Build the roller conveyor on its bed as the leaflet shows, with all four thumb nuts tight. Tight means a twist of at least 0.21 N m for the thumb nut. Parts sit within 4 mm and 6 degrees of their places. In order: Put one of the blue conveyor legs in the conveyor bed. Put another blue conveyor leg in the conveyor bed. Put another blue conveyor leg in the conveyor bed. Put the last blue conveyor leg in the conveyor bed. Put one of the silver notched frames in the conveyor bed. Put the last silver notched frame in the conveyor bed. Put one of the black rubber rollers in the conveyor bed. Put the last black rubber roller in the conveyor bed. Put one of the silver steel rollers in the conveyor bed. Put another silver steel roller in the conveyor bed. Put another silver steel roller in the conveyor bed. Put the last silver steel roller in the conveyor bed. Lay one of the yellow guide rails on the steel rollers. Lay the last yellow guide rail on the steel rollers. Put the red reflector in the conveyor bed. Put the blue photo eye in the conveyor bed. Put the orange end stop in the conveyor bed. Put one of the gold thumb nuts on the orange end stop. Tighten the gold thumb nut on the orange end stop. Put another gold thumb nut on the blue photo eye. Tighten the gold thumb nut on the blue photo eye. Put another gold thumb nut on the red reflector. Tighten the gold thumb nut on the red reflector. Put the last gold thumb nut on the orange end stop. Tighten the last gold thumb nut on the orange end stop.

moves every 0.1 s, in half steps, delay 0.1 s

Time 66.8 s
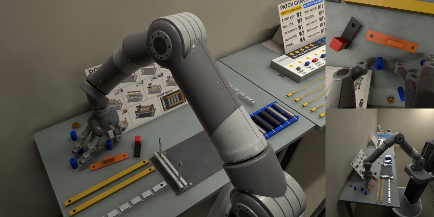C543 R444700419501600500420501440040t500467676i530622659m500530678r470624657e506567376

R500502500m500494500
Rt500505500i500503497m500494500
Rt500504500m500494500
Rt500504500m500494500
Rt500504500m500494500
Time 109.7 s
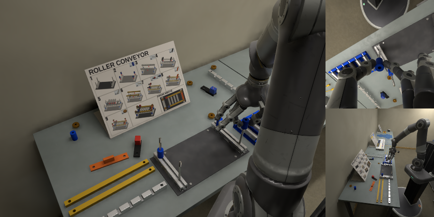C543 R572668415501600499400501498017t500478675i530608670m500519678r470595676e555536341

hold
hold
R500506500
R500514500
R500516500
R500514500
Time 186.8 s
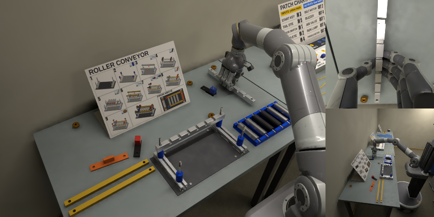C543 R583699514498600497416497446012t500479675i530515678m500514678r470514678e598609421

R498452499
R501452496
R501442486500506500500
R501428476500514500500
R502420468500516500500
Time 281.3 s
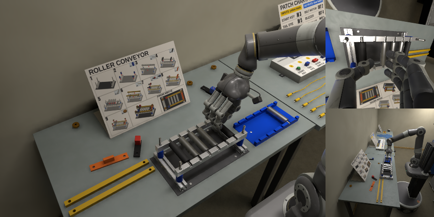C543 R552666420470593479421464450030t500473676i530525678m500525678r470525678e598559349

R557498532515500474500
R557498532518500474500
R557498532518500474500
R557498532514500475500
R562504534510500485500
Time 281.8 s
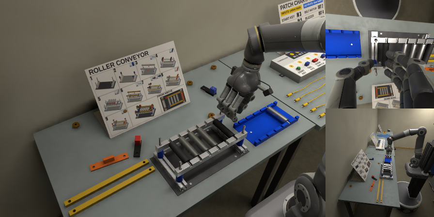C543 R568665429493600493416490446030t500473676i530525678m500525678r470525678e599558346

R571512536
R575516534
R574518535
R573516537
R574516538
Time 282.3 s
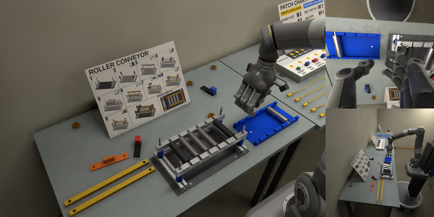C543 R588669439497600496416495446030t500473676i530525678m500525678r470525678e601559353

R570526537
R566534536
R561536535
R561534535501500498500
R561534535
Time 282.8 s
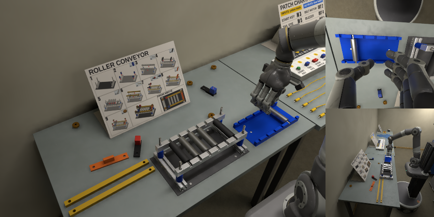C543 R606677449497600496416495446030t500473676i530525678m500525678r470525678e605563366

R560534537
R560534537
R557534534e529522543
R540534524
R524532511
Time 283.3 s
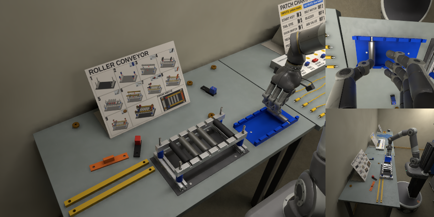C543 R623686459497600496416495446030t500473676i530525678m500525678r470525678e611569378

R513532505
R513530505
R509518505
hold
R498500499
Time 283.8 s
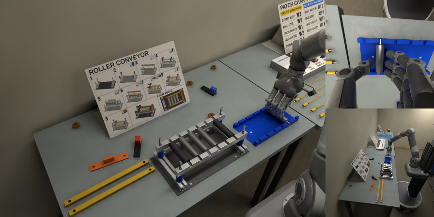C543 R626693461497600496416496446030t500473676i530525678m500525678r470525678e613571382

hold
hold
hold
R498508499501500498500
R497518500
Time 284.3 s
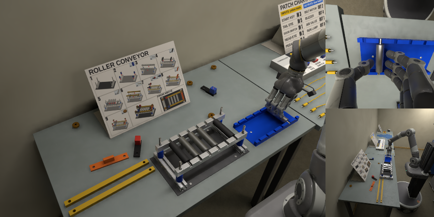C543 R626694460498600497416496446030t500473676i530525678m500525678r470525678e613571382

R496522499502500497500
R497522498
R498518496
R500516500
R500512503
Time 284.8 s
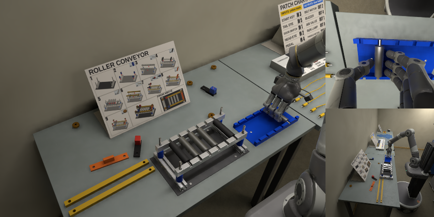C543 R625700460499600497416498446030t500473676i530525678m500525678r470525678e612572384

R499510502
R500506500
hold
hold
Rt500504500i500496500m500496500r500496500
Rt500505500i500495500m500495500r500495500
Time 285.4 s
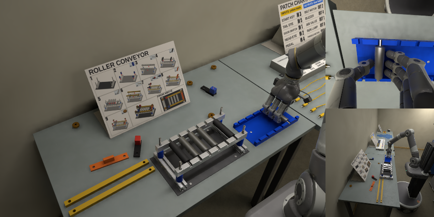C543 R625701460499600498416498446028t500473676i530525678m500525678r470525678e613572385

Rm500495500
Rt500499500i500495500m500495500r500495500
Rt500501500i500499500m500499500r500499500
Rt500508497i500497499m500497499r500497499
Rt500516495i500495498m500495498r500495498
Rt500519493i500492497m500492497r500492497
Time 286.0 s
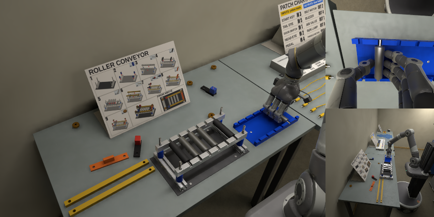C543 R625701460499600498416498446022t500475676i530521678m500521678r470521678e613572385

hold
Rt500518493i500491497m500491497r500491497
R500492500
R500484500
R501476498
R501472498
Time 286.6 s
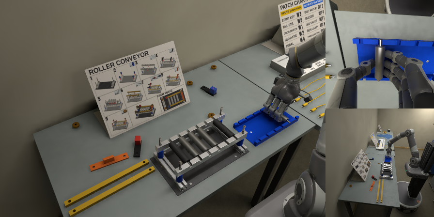C543 R625699460499600498416498446021t500477676i530520678m500520678r470521678e612571383

R501480498
hold
hold
R492486497
R487470495
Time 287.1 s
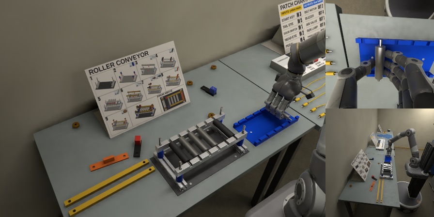C543 R625696460499600498416498446021t500477676i530520678m500520678r470521678e612570381

R484464495
R482466494
R467464484
R447462471
R435460467
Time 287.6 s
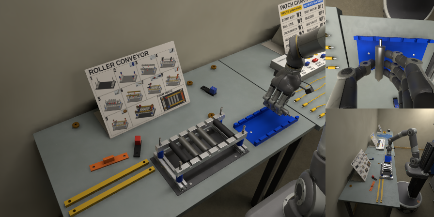C543 R618686457499600498416498446021t500477676i530520678m500520678r470521678e608566373

R433460468
R435460467
R435460467
R433460465
R432460467
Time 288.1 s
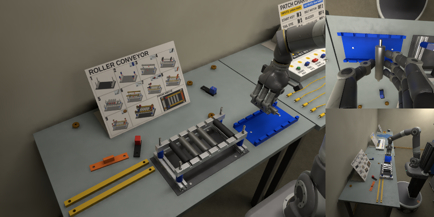C543 R600675447499600498416499446021t500477676i530520678m500520678r470521678e602561359

R430466466
R429470464498500503500
R426474465
R428480466498500503500
R433490465
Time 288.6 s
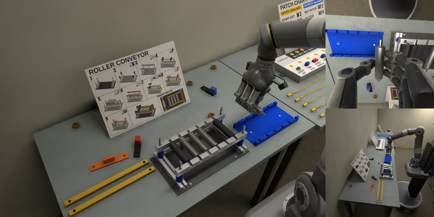C543 R580666438498600498416497446021t500477676i530520678m500520678r470521678e599559350

R442500464
R446502462
R446502462
R443500463
R446502465
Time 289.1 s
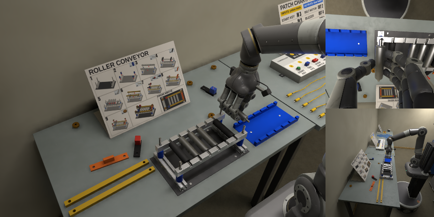C543 R564666427498600497416496446021t500477676i530520678m500520678r470521678e598558344

R451512469
R458522472
R460526476
R464526477t500517494
R474524485
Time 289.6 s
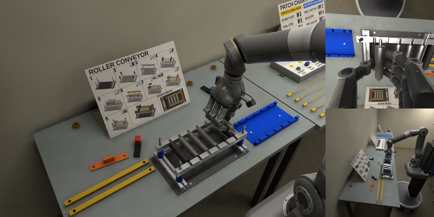C543 R551671419498600497416496446021t500477676i530520678m500520678r470521678e596558345

R485522493
R492522497
R494520498
R495510496
R498502499
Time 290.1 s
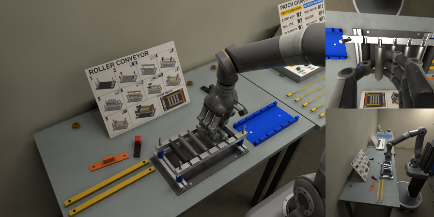C543 R547677417498600497416496446021t500477676i530520678m500520678r470521678e595559348

hold
hold
R502502501
hold
R504504501
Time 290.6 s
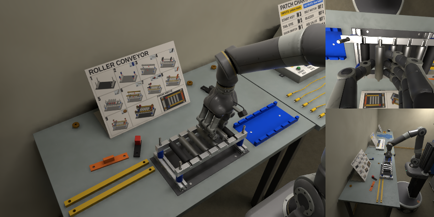C543 R547678417497600497416496446021t500477676i530520678m500520678r470521678e595559348

R504504501
R503504500
R501506498
R500508500
R502508501
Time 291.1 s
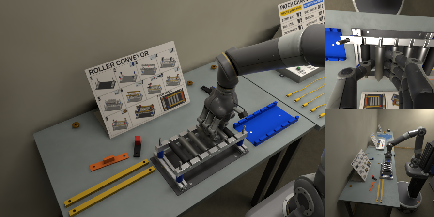C543 R548679417497600497416496446020t500477675i530521678m500521678r470521678e595559348

hold
Rt500514495i500491497m500490497r500490497
R500500500
hold
hold
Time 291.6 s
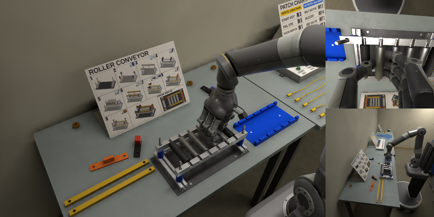C543 R548680418497600497416496446017t500480675i530519678m500519678r470519678e595559349

hold
Rt500510497i500493498m500493498r500493498
Rt500503499i500498499m500498499r500498499
Rt500499500i500501500m500501500r500501500
Rt500498500i500502500m500502500r500502500
Rt500496500i500503500m500503500r500503500
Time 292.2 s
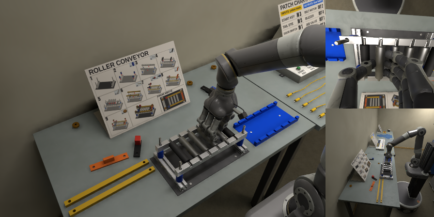C543 R548680418498600497416496446020t500479675i530521678m500521678r470522678e595559349

hold
hold
hold
Rt500496501
Rt500495501
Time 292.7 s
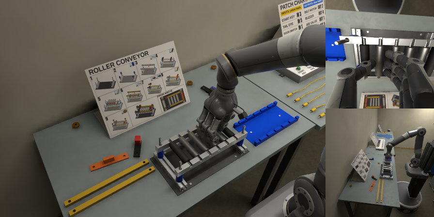C543 R548680418497600497416496446022t500478674i530523678m500523678r470523678e595559349

R500498500
Rt500494501
R502496501
R503488502
R502476501
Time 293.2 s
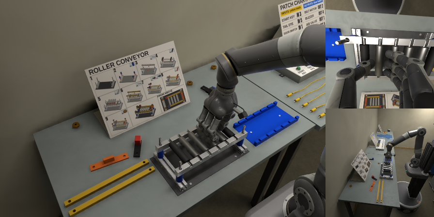C543 R548678418497600497416496446026t500474675i530523678m500523678r470523678e595559348

R491464495t500499501
R483454489t500501501m500501500
R480450487i500501500r500501500
R483454486t500501500
R489472491
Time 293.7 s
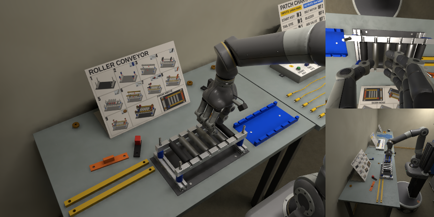C543 R544666415497600497416496446027t500474676i530524678m500524678r470524678e596558341

hold
hold
R500500500
R494498498500502500500
R468498485500514500500
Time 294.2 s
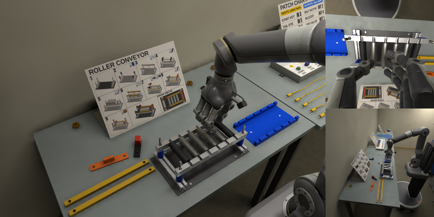C543 R543665414497600497415496447027t500474676i530524678m500524678r470524678e596558341

R441498472498528499500
R428498466500534497500
R428498466501536498500
R428496466501536498500
R427496463500534500500
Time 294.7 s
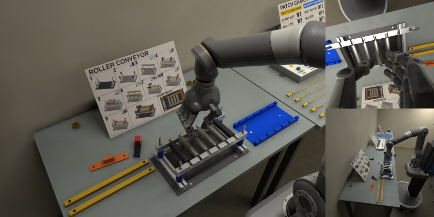C543 R525664405499600498403498476027t500474676i530524678m500524678r470524678e593559344

R429498464500534500500
R429500464500536500500
R428500466500536500500
R426500468498534499500
R429498467498534499500
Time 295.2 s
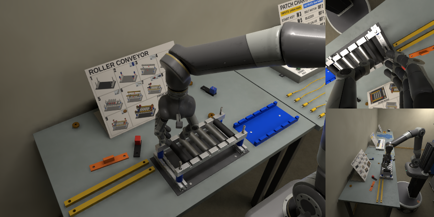C543 R504664396500600498400500509027t500474676i530524678m500524678r470524678e586561352

R429496467500534500500
R429494464501536498500
R429498464501536498500
R429512464500532500500
R430526463500530503500
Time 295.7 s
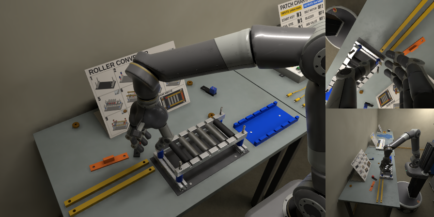C543 R484665386501600498409502541027t500474676i530524678m500524678r470524678e574565359

R433532463502532504500e454522523
R434532464502532504500
R435534467500530503500
R433534465500530503500
R431534461500532503500
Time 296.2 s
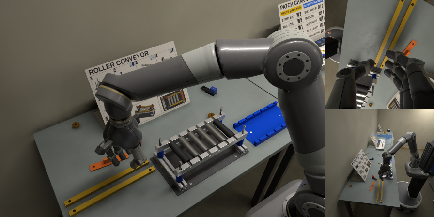C543 R465674376499600499426500567027t500474676i530524678m500524678r470524678e558573364

R433534463500532503500
R434536464502530504500
R439534467502528504500
R459530478500518503500
R479530491
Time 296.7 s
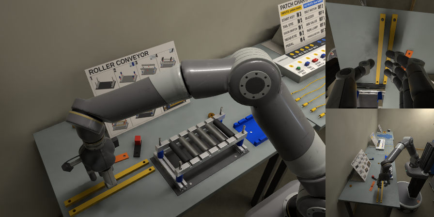C543 R448683367498600500446499584027t500474676i530524678m500524678r470524678e543582362

R490530497
R491530495
R491530493
R491526495
R496516499
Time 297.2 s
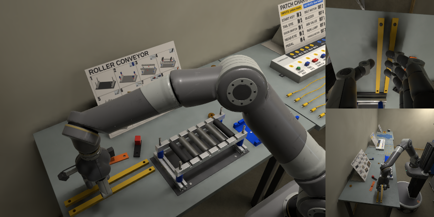C543 R446692366498600500446499584027t500474676i530524678m500524678r470524678e539586363

hold
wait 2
R500500500
hold
R501502498
R501512498
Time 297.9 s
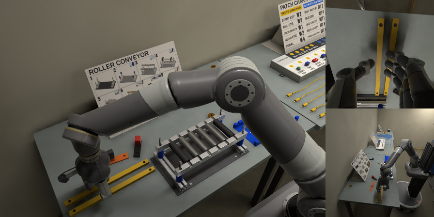C543 R445693366497600500446498584027t500474676i530524678m500524678r470524678e539586363

R502522497
R502526497501500498500
R502526497
R502522497
R501518498
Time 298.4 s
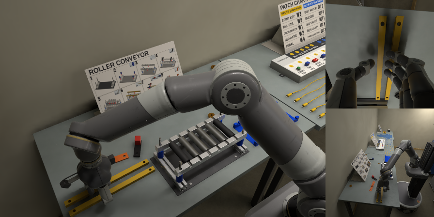C543 R446699365498600501446499584027t500474676i530524678m500524678r470524678e537588363

R500514500
R500512500
R501508498
R502506497
R504504495
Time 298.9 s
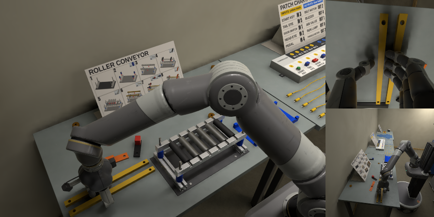C543 R446702365498600501446498584027t500474676i530524678m500524678r470524678e536589363

R502504497
hold
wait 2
Rt500505500i500495500m500495500r500495500
hold
Ri500495500m500495500r500495500
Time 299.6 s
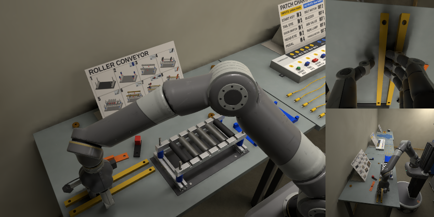C543 R446703364498600501445498584023t500476676i530522678m500522678r470522678e536589363

Rt500505500i500495500m500495500r500495500
Rt500505500i500495500m500495500r500495500
Rt500499500i500495500m500494500r500499500
Rt500505498i500498499m500497499r500497499
Rt500516493i500493497m500492496r500491496
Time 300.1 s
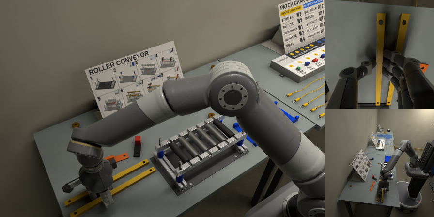C543 R446703364498600501446498584015t500478676i530516678m500516679r470518679e536589363

Rt500527487i500488495m500487494r500486494
Rt500530485i500486494m500485494r500484494
Rm500485494
R500496500t500528486
R500490500i500485494
